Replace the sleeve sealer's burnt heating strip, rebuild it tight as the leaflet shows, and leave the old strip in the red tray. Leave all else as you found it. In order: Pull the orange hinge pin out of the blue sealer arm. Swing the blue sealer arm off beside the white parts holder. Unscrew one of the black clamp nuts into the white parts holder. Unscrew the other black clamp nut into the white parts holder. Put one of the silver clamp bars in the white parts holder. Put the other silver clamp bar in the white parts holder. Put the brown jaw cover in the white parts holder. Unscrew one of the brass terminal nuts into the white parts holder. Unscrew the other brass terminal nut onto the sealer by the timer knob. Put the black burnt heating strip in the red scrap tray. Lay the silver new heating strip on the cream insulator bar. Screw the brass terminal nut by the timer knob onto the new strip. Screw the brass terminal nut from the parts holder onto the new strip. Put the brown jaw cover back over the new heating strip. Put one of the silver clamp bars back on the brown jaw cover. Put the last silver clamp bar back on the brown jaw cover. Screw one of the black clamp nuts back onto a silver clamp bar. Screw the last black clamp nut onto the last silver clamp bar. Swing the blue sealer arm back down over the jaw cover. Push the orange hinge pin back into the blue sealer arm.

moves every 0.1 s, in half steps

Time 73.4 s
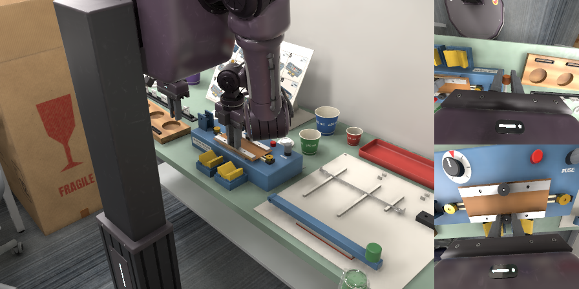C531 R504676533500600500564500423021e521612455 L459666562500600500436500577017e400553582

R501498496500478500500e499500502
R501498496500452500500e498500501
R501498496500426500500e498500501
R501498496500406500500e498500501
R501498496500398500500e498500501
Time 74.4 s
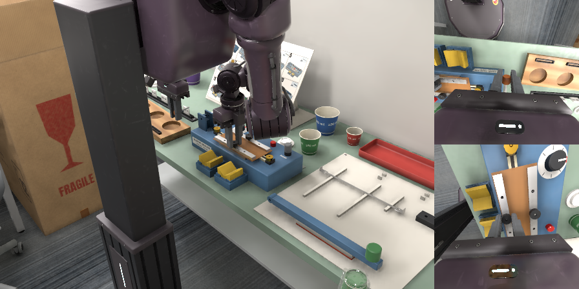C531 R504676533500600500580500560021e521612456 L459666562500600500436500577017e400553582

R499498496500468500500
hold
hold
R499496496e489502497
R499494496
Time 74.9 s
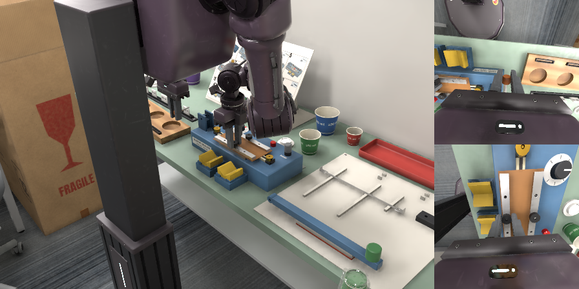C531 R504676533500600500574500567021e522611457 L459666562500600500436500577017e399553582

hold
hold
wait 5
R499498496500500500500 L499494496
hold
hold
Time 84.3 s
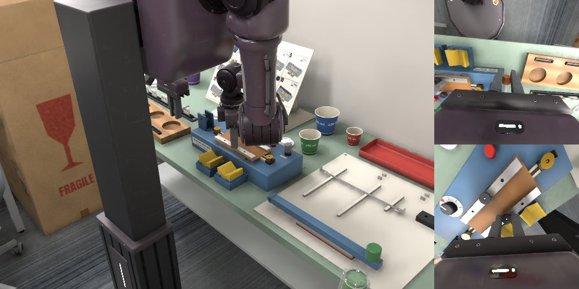C531 R504675533500600500514500401021e517613451 L459664562500600500436500577017e399553582

R499498496500396500500
R499498496500398500500e515494521
R499498496502396499500e506498506
R501498496500396500500e502500499
R501498496500396500500e498500501
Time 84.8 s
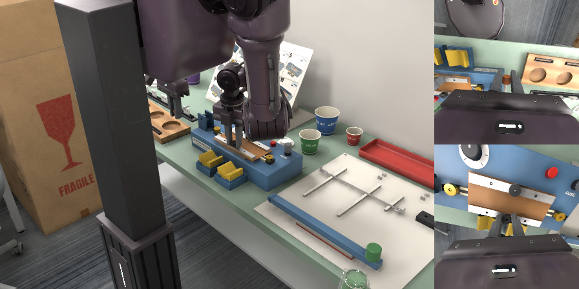C531 R504675533500600500586500449021e520612455 L459664562500600500436500577017e399553582

R501498496500396500500e501498504
R499498496500396500500e499498504
R499498496500398500500e497500503
R499500496500400500500e502498506
R499500496500418500500
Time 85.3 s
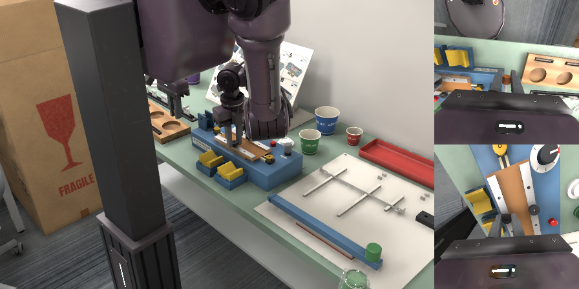C531 R504675533500600500586500550021e520612455 L459664562500600500436500577017e399553582

R499500496500442500500e505496509
R499500496500470500500
R499500496500490500500
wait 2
R499498496
R499496496
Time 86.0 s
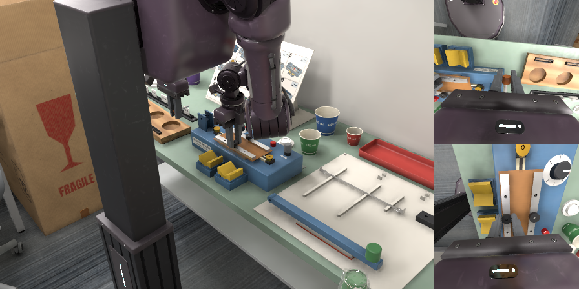C531 R504675533500600500574500567021e521612456 L459664562500600500436500577017e399553582

hold
hold
hold
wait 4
R499498496500500500500 L499494496
hold
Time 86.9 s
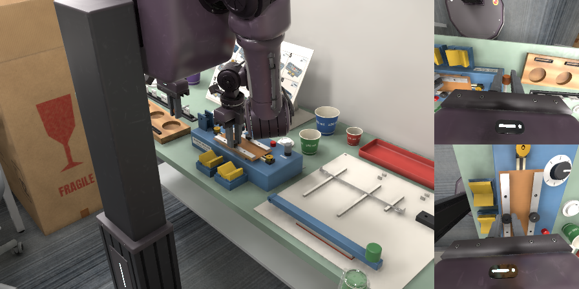C531 R504675533500600500574500568021e521612456 L459664562500600500436500577017e399553582

hold
hold
R499498496500502500514
R499498496500502500509
hold
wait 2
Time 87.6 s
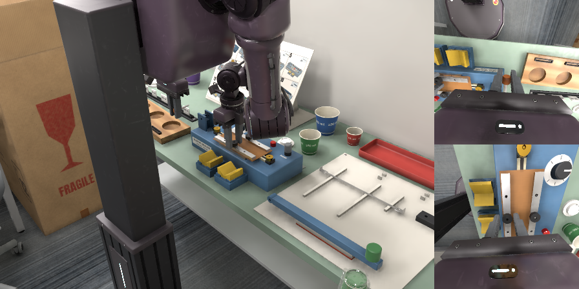C531 R504675533500600500574500568030e521612456 L459664562500600500436500577017e399552582

hold
hold
hold
R499500498500502500500
hold
hold
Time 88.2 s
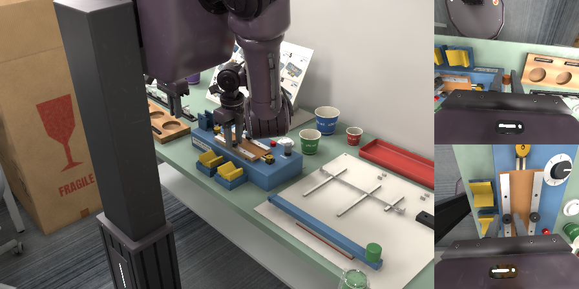C531 R504675533500600499575501567030e521612456 L459664562500600500436500577017e399553582

R501498498500522500500
R501498498500548500500
R499498496502574499500
R499498496502594499500
R499500496500602500500
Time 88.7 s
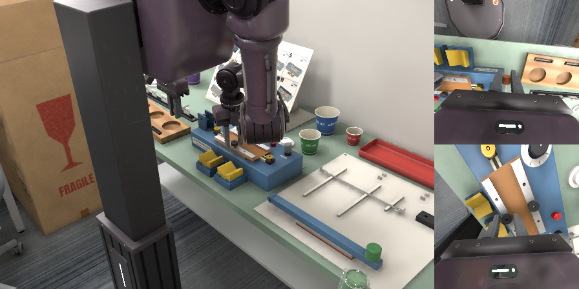C531 R503675533500600500598500519030e518613452 L459664562500600500436500577017e399553582

R501500496500604500500
R501498498502604499500
R499498498502604499500
R499498498499604498500
R499498496499604498500
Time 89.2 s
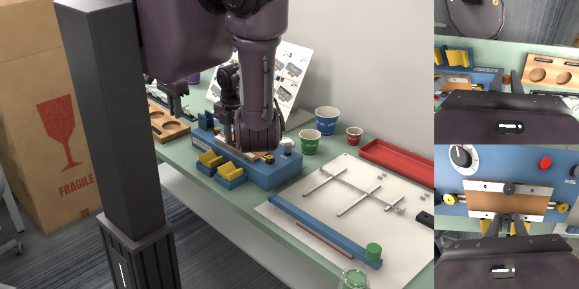C531 R503675533500600500569500428030e515614446 L459664562500600500436500577017e399553582

R499498498502602499500
R501500498502602499500
R501500496500604500500
R501500496500604500500
R499498498500604500500
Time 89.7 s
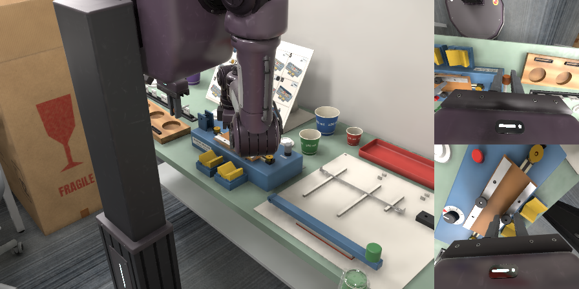C531 R504675533500600500477500403030e514614443 L459664562500600500436500577017e399553582

R499498498500604500500
R499498498499604498500
R499500498499604498500
R499500498500602500500
R501498498500602500500
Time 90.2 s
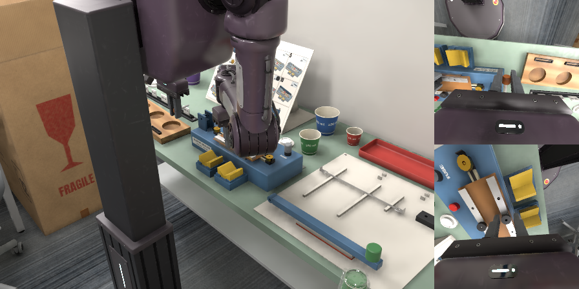C531 R504675533500600500406500467030e513614444 L459664562500600500436500577017e399553582

R501498498500604500500e489498518
R501500498502604499500
R499500496499604498500
R499500496499604498500
R499498498500604500500
